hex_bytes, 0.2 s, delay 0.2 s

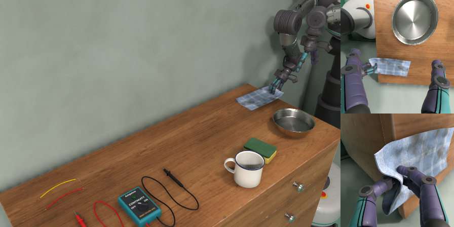R 441 770 1313, -52 77 -38, -63 -64 -44, 0, tips 0 -3 94, 8 5 95, -8 5 95. L 474 547 1117, 0 100 0, -79 0 -62, 83, tips 0 50 96, 8 -50 97, -8 -50 97. Camera 1559, 0 56 83, 100 0 0

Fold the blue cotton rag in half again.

7FA8417C6800800800FFF800800800800800800800800800800800800800800800000800800800800800800800800800
